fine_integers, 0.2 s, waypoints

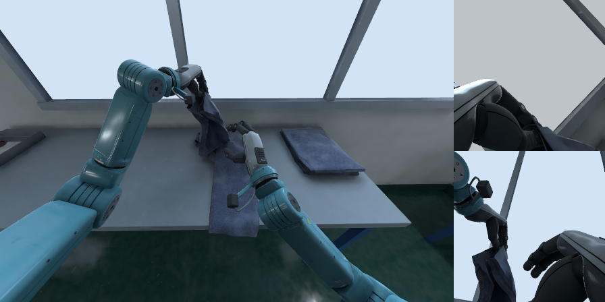R 515 -8 298, 76 56 -32, 52 -22 83, 49, tips 15 15 124, 21 79 125, 4 79 125. L 672 78 379, 56 -28 -78, -74 25 -62, 0, tips 17 -40 125, 22 -53 126, 6 -47 126. Base. Head 0 40. Camera 160 0 556, 77 0 -64, 0 -100 0
51533,-805,29757,15621,17862,16547,4937,1479,1460,12410,2116,7912,12518,441,7882,12522,67238,7797,37864,-15354,22139,-8313,0,1691,-3964,12514,2158,-5280,12639,563,-4689,12551,0,0,0,-4,6985

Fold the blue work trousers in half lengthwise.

52330,209,30660,16591,16078,17276,4644,1479,1560,12410,2116,7812,12518,428,7849,12522,67219,7741,37937,-15849,21995,-7946,0,1897,-7140,10983,1828,-3043,11522,480,-3698,11937,11,0,0,4,6985
